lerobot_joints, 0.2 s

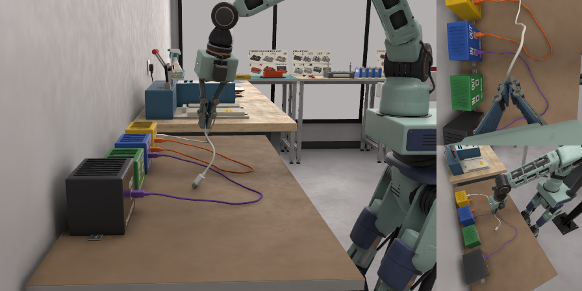R joints 129 -45 124 92 29 52 67, 595 69 1030, 18 -21 -96, -96 -26 -13, 3. Torso joints 405. Base. Camera 607 1280 1244, -4 -97 -23, -100 4 0
{"j1.pos": 129.0, "j2.pos": -44.8, "j3.pos": 124.0, "j4.pos": 91.8, "j5.pos": 28.9, "j6.pos": 52.5, "j7.pos": 66.9, "grip.pos": 2, "t1.pos": 404.7, "forward.pos": 0.0, "left.pos": 0.0, "turn_left.pos": 0.0}

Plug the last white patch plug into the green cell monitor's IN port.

{"j1.pos": 128.4, "j2.pos": -40.9, "j3.pos": 125.3, "j4.pos": 101.4, "j5.pos": 30.9, "j6.pos": 43.2, "j7.pos": 63.4, "grip.pos": 1, "t1.pos": 405.2, "forward.pos": 0.0, "left.pos": 0.0, "turn_left.pos": 0.0}
